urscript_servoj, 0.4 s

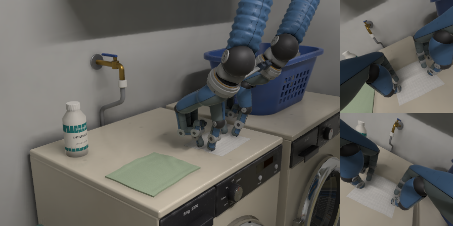R joints 113 -10 40 98 56 41 -47, 633 147 26, -1 14 -99, 100 5 -1, 2, tips 27 54 198, 29 94 200, 11 70 120, -18 64 106. L joints 123 -11 -17 120 -33 41 46, 624 298 26, 0 -14 -99, -100 -5 1, 3, tips 26 -54 198, 29 -95 200, 11 -70 120, -18 -65 106. Torso joints 331. Camera -44 1208 473, 63 -71 -30, -75 -66 -1
servoj([1.9678, -0.1800, 0.7064, 1.7099, 0.9720, 0.7228, -0.8236]) # right
rq_move(252) # right
set_thumb([0.027, 0.054, 0.198]) # right
set_index([0.029, 0.094, 0.200]) # right
set_middle([0.011, 0.070, 0.120]) # right
set_ring([-0.018, 0.064, 0.106]) # right
servoj([2.1428, -0.1930, -0.2985, 2.0966, -0.5748, 0.7128, 0.8068]) # left
rq_move(251) # left
set_thumb([0.026, -0.054, 0.198]) # left
set_index([0.029, -0.095, 0.200]) # left
set_middle([0.011, -0.070, 0.120]) # left
set_ring([-0.018, -0.065, 0.106]) # left
set_torso([0.331])

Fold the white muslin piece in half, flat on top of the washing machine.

servoj([1.9622, -0.1815, 0.7042, 1.7069, 0.9735, 0.7195, -0.8255]) # right
rq_move(255) # right
set_thumb([0.026, 0.058, 0.197]) # right
set_index([0.029, 0.093, 0.200]) # right
servoj([2.1339, -0.1944, -0.2986, 2.0955, -0.5683, 0.7188, 0.8027]) # left
rq_move(255) # left
set_thumb([0.027, -0.058, 0.197]) # left
set_index([0.029, -0.092, 0.200]) # left
